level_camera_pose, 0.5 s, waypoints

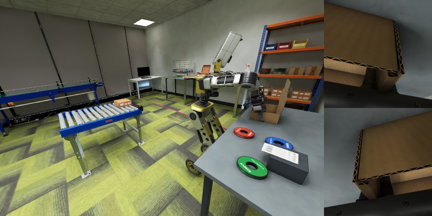R 765 458 818, 31 91 -27, 66 0 75, 9. L 922 458 995, 31 91 -27, 66 0 76, 9. Base. Camera 1282, -2 36 93, 100 6 0
R691614454531591473566500575009 L730614499531591473566500576009 B500500500

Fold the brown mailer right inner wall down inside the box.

R694615446528591470573500568006 L735614490529591471570500571006
